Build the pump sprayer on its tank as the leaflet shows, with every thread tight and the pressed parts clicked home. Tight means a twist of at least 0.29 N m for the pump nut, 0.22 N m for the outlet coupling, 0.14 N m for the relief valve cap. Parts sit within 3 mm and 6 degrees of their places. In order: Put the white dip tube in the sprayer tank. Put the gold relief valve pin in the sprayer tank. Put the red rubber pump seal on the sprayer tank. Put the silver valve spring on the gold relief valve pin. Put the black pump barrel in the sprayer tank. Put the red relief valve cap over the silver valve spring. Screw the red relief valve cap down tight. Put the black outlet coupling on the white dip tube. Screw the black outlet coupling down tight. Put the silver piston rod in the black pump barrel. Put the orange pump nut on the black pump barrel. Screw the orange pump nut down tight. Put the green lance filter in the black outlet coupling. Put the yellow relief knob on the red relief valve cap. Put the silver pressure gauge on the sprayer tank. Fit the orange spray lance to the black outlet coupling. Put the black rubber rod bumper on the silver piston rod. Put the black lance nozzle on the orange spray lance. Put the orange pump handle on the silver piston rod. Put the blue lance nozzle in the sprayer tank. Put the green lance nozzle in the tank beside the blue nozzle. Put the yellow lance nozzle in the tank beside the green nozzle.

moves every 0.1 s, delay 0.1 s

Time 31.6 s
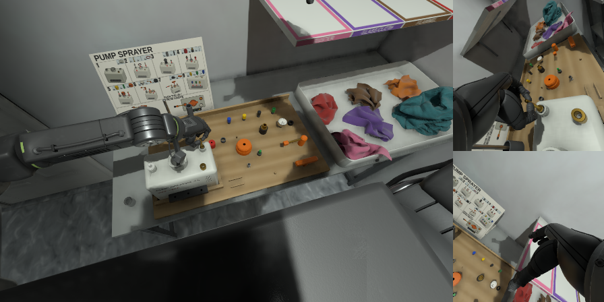C561 R536542365500600500474500596080t513490603i518589604m503589605r489590602l476588586e596499289 L482622326506600507431509429000t515471590i516456592m506463556r492465550l482466546e395570276 E485561

L500505498
hold
hold
hold
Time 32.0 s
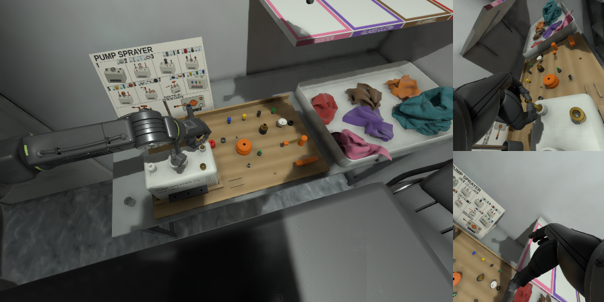C561 R536542365500600500474500596080t513490603i518589604m503589605r489590602l476588586e596499289 L482623326506600507431509429000t515471590i516456592m506463556r492465550l482466546e395571275 E485561

L500502498
L500505498
L500507498
L500507499
Lt501497500i501504497r500499499l500500499
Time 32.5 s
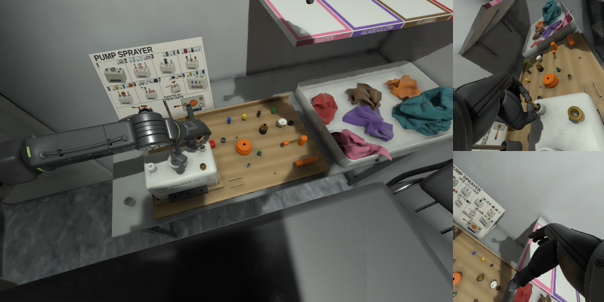C561 R536542365500600500474500596080t513490603i518589604m503589605r489590602l476588586e596499289 L482625326506600507431509429000t515471590i516456592m506463556r492465550l482466546e395572275 E485561

L500502499
hold
hold
Lt500498499i500502499
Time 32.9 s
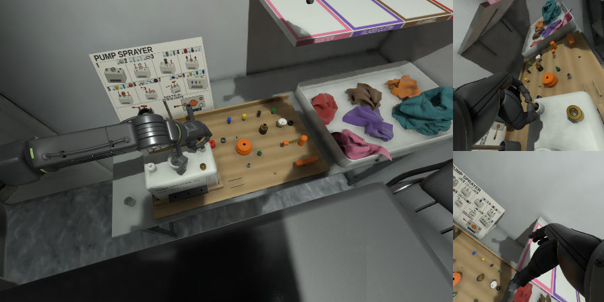C561 R536542365500600500474500596080t513490603i518589604m503589605r489590602l476588586e596499289 L482626326506600507430509429000t515471591i517456591m506463556r492465550l482466545e395573275 E485561

Lt500500499i499500500
Lt500501500i500499500
Lt500502500i500498500
Lt500503500i500498499
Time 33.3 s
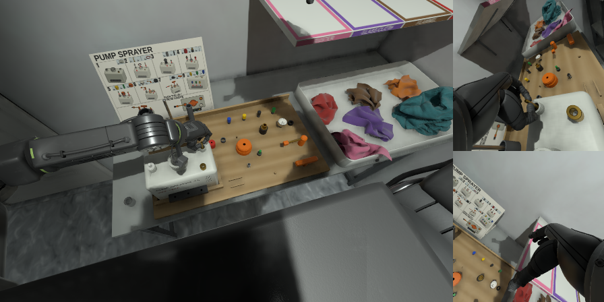C561 R536542365500600500474500596080t513490603i518589604m503589605r489590602l476588586e596499289 L482626326506600507431509429001t515472590i517455592m506463556r492465550l482466545e395573275 E485561

Lt500503500i500497500
Lt500507501i499490500m500500502r500500502l500500501
Lt500504500m500501504
Lt500502500i498493500m500500505r500500503l501502503
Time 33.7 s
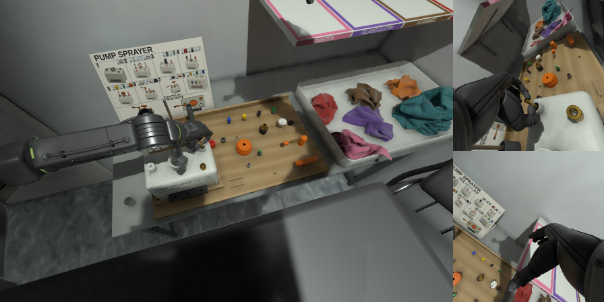C561 R536542365500600500474500596080t513490603i518589604m503589605r489590602l476588586e596499289 L482626326506600507431509429010t515478591i516447591m506463558r492465551l482466545e395573275 E485561

Lm499500504
L499494499
L499484499r500500502l500500501
L499470499m500500501l500500501
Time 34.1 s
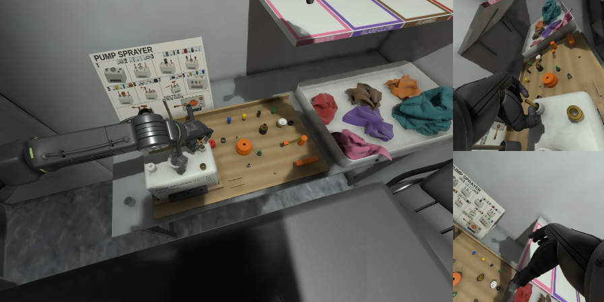C561 R536542365500600500474500596080t513490603i518589604m503589605r489590602l476588586e596499289 L482623326506600507431509429011t515477591i515444591m505463562r492465553l483468548e395572275 E485561

L498456499
L490448500r500501501l500500501
L477446502e484463491
L463465505497501499500e479471481
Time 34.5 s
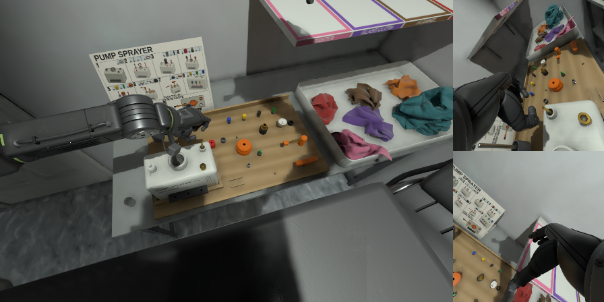C561 R536542365500600500474500596080t513490603i518589604m503589605r489590602l476588586e596499289 L478608326506600507431509429011t515477591i515444591m505463562r492465555l482468549e391562275 E485561

L451497508493502496500r500501501l500499501e477485473
L446529510490503494500e481505472
L448549511489503493500e488517478
L453560511489503493500e496526486
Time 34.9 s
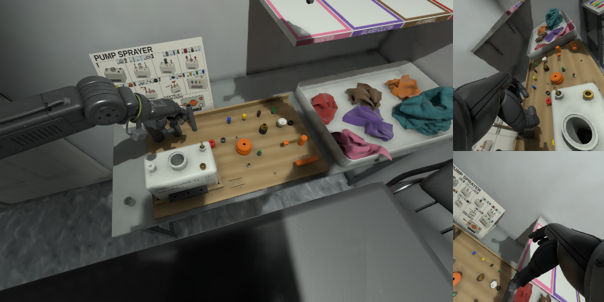C561 R536541365500600500474500596080t513490603i518589604m503589605r489590602l476588586e596499290 L462613329512599497429506430011t515477591i515444591m505463562r492466556l482467550e385560266 E485561

L458565511490502494500e502529493
L461568509490502494500
L465569507491502495500
L468569506491503494500
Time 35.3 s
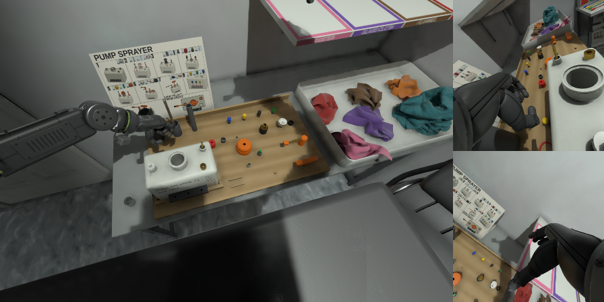C561 R536541365500600500474500596080t513490603i518589604m503589605r489590602l476588586e596499289 L448636333520597483427503432011t515477591i515444591m505463562r492466556l482467550e386572264 E485561

L473569505490503494500
L479564505490503494500
L486554504491503495500
L492537502494502497500
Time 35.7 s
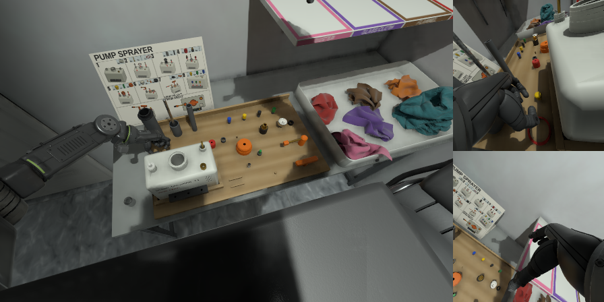C561 R536541365500600500474500596080t513490603i518589604m503589605r489590602l476588586e596499289 L439661334527591470425501434011t515477591i515444591m505463562r492466556l482467550e397587268 E485561

L497519500
L500506499499500500500
hold
hold
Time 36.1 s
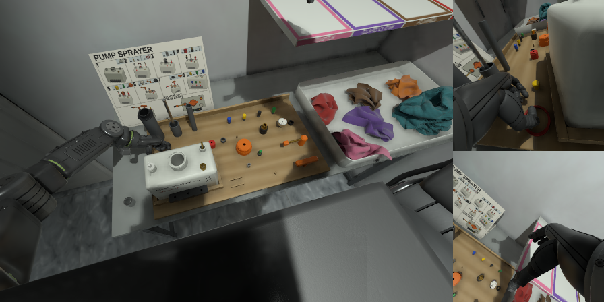C561 R536541365500600500474500596080t513490603i518589604m503589605r489590602l476588586e596499289 L439664334528590468424500435011t515477591i515444591m505463562r492466556l482467550e401590270 E485561

hold
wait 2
L501499499
L501499499
hold
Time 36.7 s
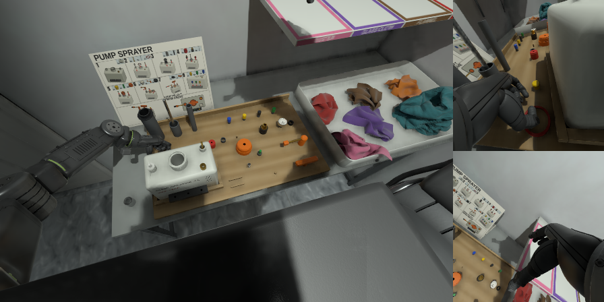C561 R536541365500600500474500596080t513490603i518589604m503589605r489590602l476588586e596499289 L439664335528591468424500435011t515477591i515444591m505463562r492466556l482467550e401590270 E485561

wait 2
L500505499t500499500i500501500
L500510498500501500500t500495498i500505498m500500499r500500499l500500499
L500514498t500498500i500502500m500501500r499500500l501500500
L500513498t500496499i500504499l501500500
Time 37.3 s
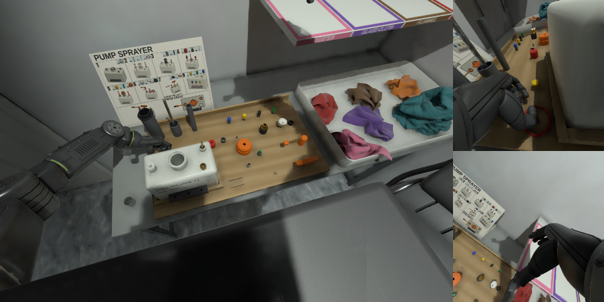C561 R536541365500600500474500596080t513490603i518589604m503589605r489590602l476588586e596499289 L439667335527590468424500435007t515474590i515447591m505463562r492466555l482467549e403591271 E485561

L500509498t501491497i502508497m500500498r500500498l500500498
Lt500501500i500501500m500499500r501500500l500500501
Lt500496499i501505499m500499499r500500499l500500499
Lt500493497i501507497m500500498r500500498l500500498
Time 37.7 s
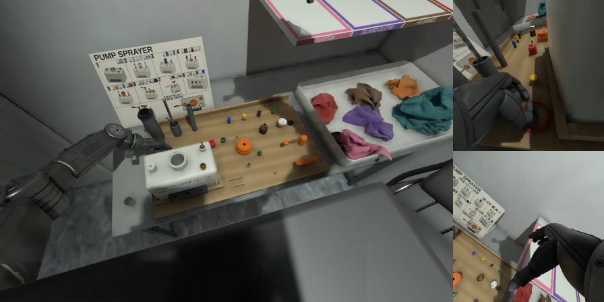C561 R536541365500600500474500596080t513490603i518589604m503589605r489590602l476588586e596499289 L439669335527591468424500435000t515470588i516451589m505463561r492467555l482467549e405592272 E485561

Lt500494498i501505498l501500498
Lt500498500i500503500m500500497r500500498l501500498
Lt499502502i499499502m500500497r500500498l501499498
Lr500500498l500500498
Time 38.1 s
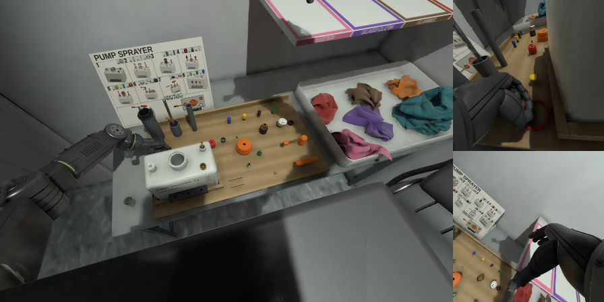C561 R536541365500600500474500596080t513490603i518589604m503589605r489590602l476588586e596499289 L439669335527591468424500435000t516468587i516454589m505463558r492467552l483467547e405592272 E485561

Lt500500501i500500501m500500498r500500498l500500498
L500501499r500499498l500499499
L500500499
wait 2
L500499499
L500498499
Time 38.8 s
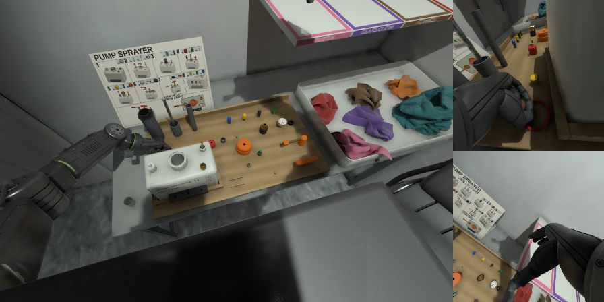C561 R536541365500600500474500596080t513490603i518589604m503589605r489590602l476588586e596499289 L439668335527591468424500435000t516468588i516455590m505463556r492466550l482466545e405592272 E485561

Lt499499501i500501501r500499500
L500497499t499500501i500500501e499496502
L500496499m500500501l500500501e498495502
L500494499t500499500i500501500r500500501e497495501
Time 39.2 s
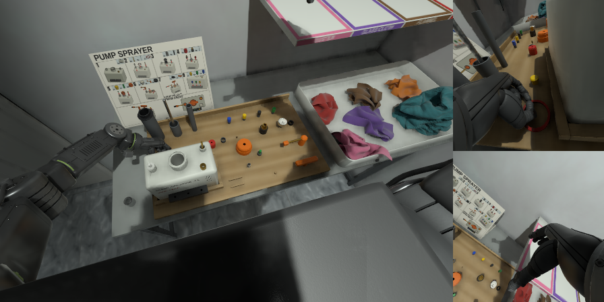C561 R536541365500600500474500596080t513490603i518589604m503589605r489590602l476588586e596499289 L439668335527591468424500435000t515468589i516455591m505463556r492465550l482466545e404591272 E485561

L501492499e497496499
L501490498t500499500m500500501e495495498
L500489498t500497501i500503501m500500506r500501505l500502504
L500489498
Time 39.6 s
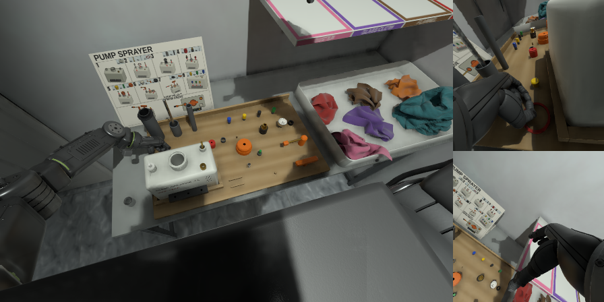C561 R536541365500600500474500596080t513490603i518589604m503589605r489590602l476588586e596499289 L439665335527591468424500435000t515467590i516456591m505464558r492465551l482466547e402590271 E485561

L500490498t499497501
Lt500499499i500502499
L500496499t500496498i501504497m500500498r500500498l500499499
Lm500500497l501500498
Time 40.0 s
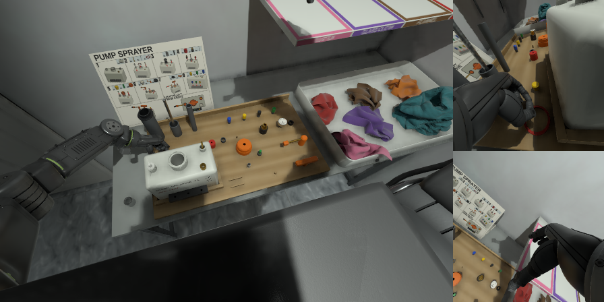C561 R536541365500600500474500596080t513490603i518589604m503589605r489590602l476588586e596499289 L439663334527591468424500435000t514466590i516457592m505463562r492466555l482468549e400588270 E485561

Ll501500498
Lm500500497r500500498l501500498
L501500499
L502501499t501500499i500501499m500500499
L503503499t500505500i499495500m500500503r500500502l500500501
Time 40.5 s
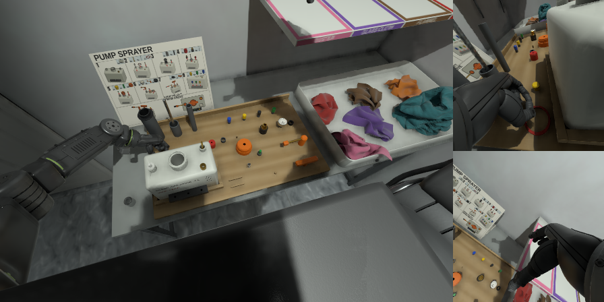C561 R536541365500600500474500596080t513490603i518589604m503589605r489590602l476588586e596499289 L439663335527591468424500435000t514466590i516457592m505463558r492466552l483467547e401589271 E485561

Lt500508501i498491500m500500505
Lt500507501i499491500
Lt500505500r499500502l500500502
L500500499
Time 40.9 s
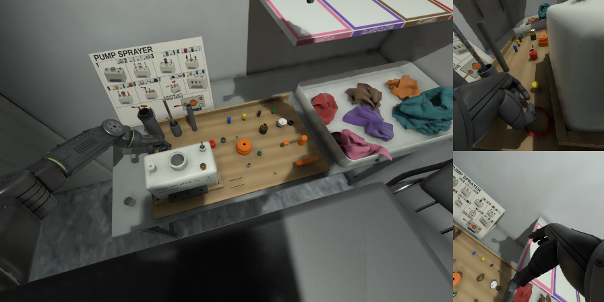C561 R536541365500600500474500596080t513490603i518589604m503589605r489590602l476588586e596499289 L440663335527591468424500435005t515473591i515448591m505463562r492466554l482467548e401589271 E485561

hold
Ll500500501
L500500499500499500500
L500505499501499500500
L500511499
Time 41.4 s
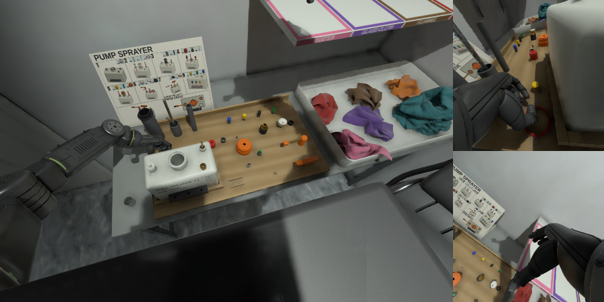C561 R536541365500600500474500596080t513490603i518589604m503589605r489590602l476588586e596499289 L440664335527591468424500435007t514474590i515447591m505463563r491466555l482467550e402589271 E485561

L500514498
L500514499
L501509499
hold
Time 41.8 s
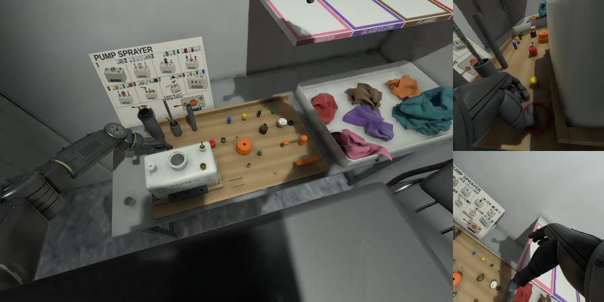C561 R536541365500600500474500596080t513490603i518589604m503589605r489590602l476588586e596499289 L440668335528591468424500435007t515474590i515447591m505463563r491466555l482467550e405592272 E485561

hold
Lt500498500i500502500m500500499
Lt500494498i501506498m500500497r500500498l500500498
Lt500490497i501508497l501500498
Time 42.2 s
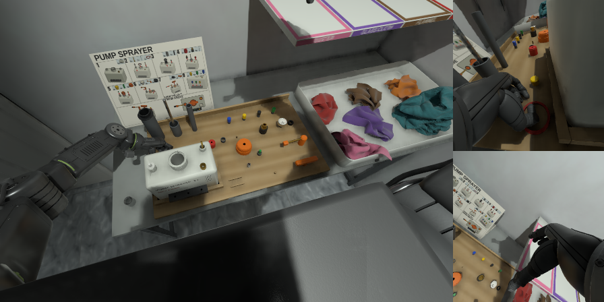C561 R536541366500600500474500596080t513490603i518589604m503589605r489590602l476588586e596499290 L440668335528591469424500434006t516474589i515448591m505463562r491466555l482467550e405592272 E485561

Lt500493498i501506498m500500497r500500497
Lt499497500i500502500m500500497l501499498
Lt499501502i499499502r500500498
L500500498m500500497r500500498l500500498
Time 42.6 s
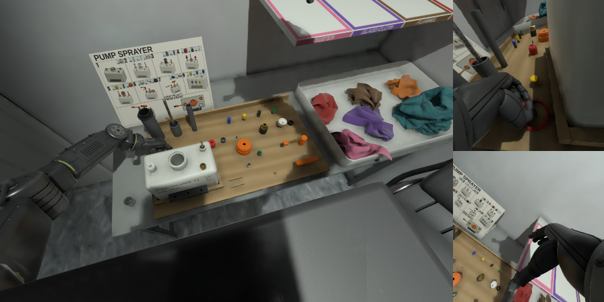C561 R536541365500600500474500596080t513490603i518589604m503589605r489590602l476588586e596499289 L440669335528591469424500434000t516467587i516454588m505463558r491466552l482467547e405592272 E485561

Lr500500498l500500498
L499500498t499500501i500500501r500499498
hold
L499499498
L500499498i500501501r500499499l500499500
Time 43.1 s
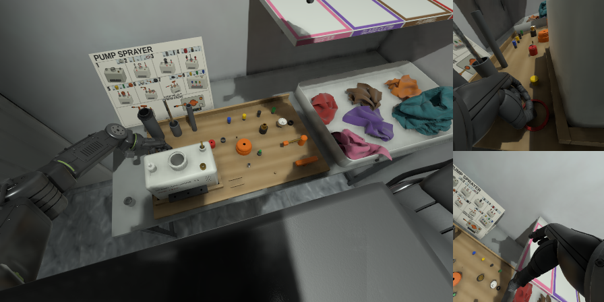C561 R536541365500600500474500596080t513490603i518589604m503589605r489590602l476588586e596499289 L439668335528591469424500434000t515467588i516454590m505463556r492466550l482467545e404592272 E485561

L500498498t500500501
L500497498
L500496499i500501500
L500495499t500499500m500500501r500500501
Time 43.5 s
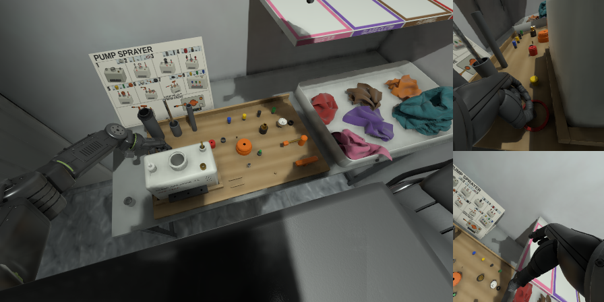C561 R536541365500600500474500596080t513490603i518589604m503589605r489590602l476588586e596499289 L440668335528591469424500435000t515467589i516454591m505463556r492465549l482466545e404592271 E485561

L500493499
L500491499l501501501
L499489499i500501500
L499489499
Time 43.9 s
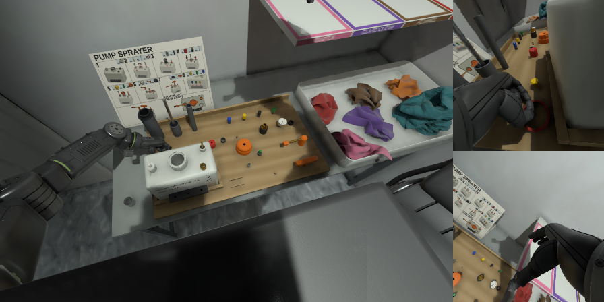C561 R536541365500600500474500596080t513490603i518589604m503589605r489590602l476588586e596499289 L440666335528591469424500435000t515467589i516454591m506463556r492465550l482466546e402590271 E485561

L499490499
L499493498t500499500
Lm500500501
hold
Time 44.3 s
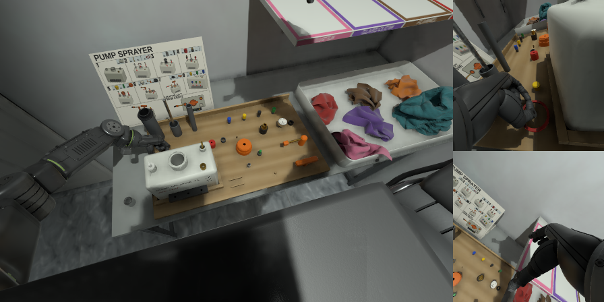C561 R536541365500600500474500596080t513490603i518589604m503589605r489590602l476588586e596499289 L439663335527591469424500435000t515467590i516454591m506463556r492465550l482467546e400589270 E485561

hold
L501486498t500498499
L502471498e486483497
L503457497i500502499e479475495
